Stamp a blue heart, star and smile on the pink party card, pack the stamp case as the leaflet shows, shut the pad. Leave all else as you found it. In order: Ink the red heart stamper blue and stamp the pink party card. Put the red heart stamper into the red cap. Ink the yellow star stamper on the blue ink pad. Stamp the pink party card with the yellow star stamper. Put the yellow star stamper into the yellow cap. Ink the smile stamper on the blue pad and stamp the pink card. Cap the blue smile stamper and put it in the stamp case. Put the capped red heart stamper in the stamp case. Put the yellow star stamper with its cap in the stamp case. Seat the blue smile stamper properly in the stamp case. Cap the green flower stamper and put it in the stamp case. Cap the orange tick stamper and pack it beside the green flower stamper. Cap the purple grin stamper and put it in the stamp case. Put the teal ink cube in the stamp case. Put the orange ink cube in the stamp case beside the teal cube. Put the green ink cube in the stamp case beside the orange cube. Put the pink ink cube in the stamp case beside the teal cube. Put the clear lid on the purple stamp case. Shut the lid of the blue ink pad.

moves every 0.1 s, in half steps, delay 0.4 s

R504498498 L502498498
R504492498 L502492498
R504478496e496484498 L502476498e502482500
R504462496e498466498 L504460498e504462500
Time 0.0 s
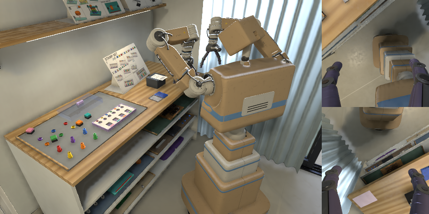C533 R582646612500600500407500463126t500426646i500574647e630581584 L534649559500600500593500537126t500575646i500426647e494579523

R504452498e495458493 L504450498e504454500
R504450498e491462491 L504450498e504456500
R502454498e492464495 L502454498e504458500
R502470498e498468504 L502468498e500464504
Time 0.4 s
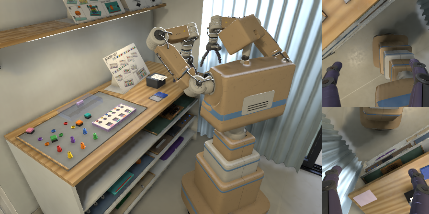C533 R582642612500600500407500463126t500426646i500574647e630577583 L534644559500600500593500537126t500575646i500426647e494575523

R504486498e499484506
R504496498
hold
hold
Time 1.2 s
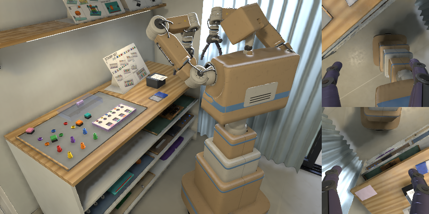C533 R582632612500600500407500463126t500426646i500574647e629567583 L534635559500600500593500537126t500575646i500426647e494565523

L515498510503500492500
L521498514505500486500
L526498519508498481500
L530496525508496477500
L535492532511496473500
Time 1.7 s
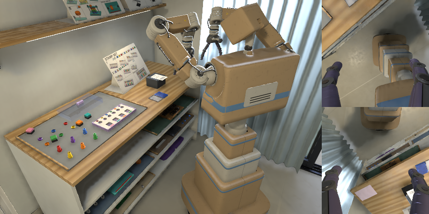C533 R582632612500600500407500463126t500426646i500574647e629567583 L535635560502600501593498537126t500575646i500426647e494566523

L538486538513494467500
L542480545514492461500
L539472550517488455500
L535464552517486453500
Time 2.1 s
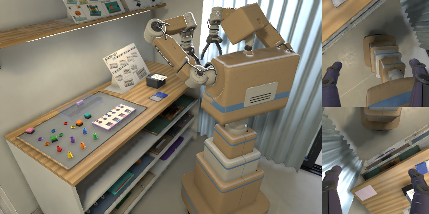C533 R581632612500600500407500463126t500426646i500574647e629567583 L541634566520598507590479538126t500575646i500426647e489571523

L531458549513486453500
L532456543509486453500
L533460530503490454500
L539466512495496455500e479562510
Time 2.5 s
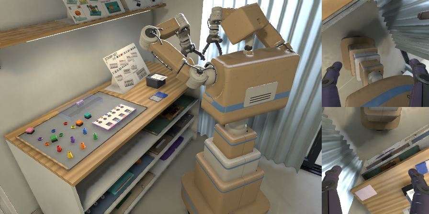C533 R581632612500600500407500463126t500426646i500574647e629567583 L549630576544588518578453540126t500575646i500426647e481580522

L545472493486504456500e486562517
L548476481480510458500e494564523
L549474473476514459500e495564526
L543470468474516457500e500570522
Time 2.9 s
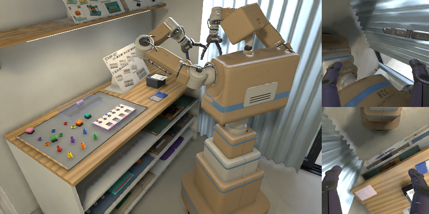C533 R581632612500600500407500463126t500426646i500574647e629567583 L557621585569568526554428544126t500575646i500426647e476591523

L534464467474518457500e502572520
L521460468474518455500e502578516
L511456471475518453500e505582511
L497456474475518453500e508584505
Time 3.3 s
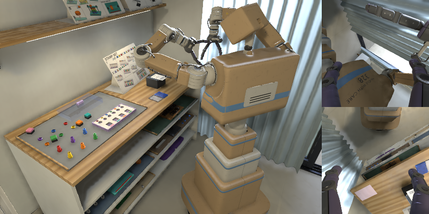C533 R582632612500600500407500463126t500426646i500574647e629567583 L567615580588546511534422553126t500575646i500426647e475605527

L483456474475518451500e510588499
L466460476477518451500e513590491
L452466479477518451500e518594484
L438474481479516452500
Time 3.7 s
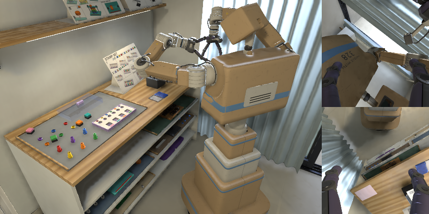C533 R582632612500600500407500463126t500426646i500574647e629567583 L570605573599514493516426565126t500575646i500426647e476622529

L428484480481512452500
L415496481483510454500
L406510476484508456500
L400524472486506458500
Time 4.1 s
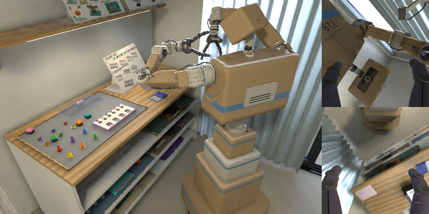C533 R581632612500600500407500463126t500426646i500574647e629567583 L561597568596477482499436577126t500575646i500426647e479641525

L401538466490502461500
L396550455492496463500
L394544437510484465500
L392508414552456463500
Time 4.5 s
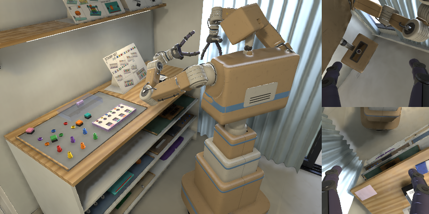C533 R581632612500600500407500463126t500426646i500574647e629567583 L540597564582445482484449585126t500575646i500426647e484660513

L404464400598426462500
L415450389623404454500
L426468382630394445500
L438500377627390439500
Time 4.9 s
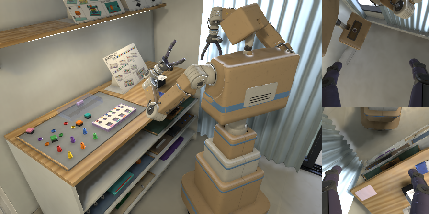C533 R581632611500600500407500463126t500426646i500574647e629567583 L513604550564425486455448573126t500575646i500426647e495673498

L450528384615394434500e577506592
L449540394602398426500
L426542396587408418500
L394536378574430411500
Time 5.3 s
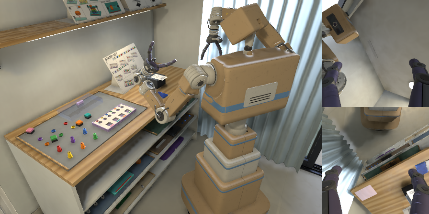C533 R582632612500600500407500463126t500426646i500574647e629567583 L497598527558426466418447477126t500575646i500426647e508678513

L372528338567462414500e469446567
L379514307563496438500e440446534
L406508297564518468500e426448513
L430510302569526491500e417440506
